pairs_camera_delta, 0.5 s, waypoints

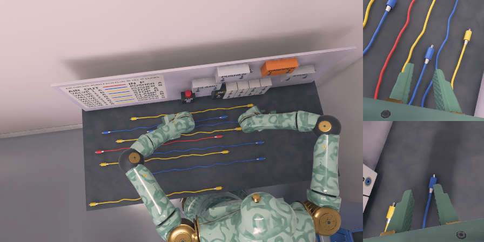R 410 -28 1242, 59 -16 79, 49 85 -19, 30. L -101 47 1242, -55 20 81, -27 -96 5, 30. Base. Camera 1305, 0 -23 -97

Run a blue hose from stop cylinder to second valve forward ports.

R: position x=-1 y=+9 z=+26 rotation rx=+0.1 ry=+5.2 rz=+13.8 | L: position x=+3 y=-2 z=+13 rotation rx=-11.3 ry=-6.8 rz=+14.9 | base forward=+0 left=+0 turn_left=+0.0
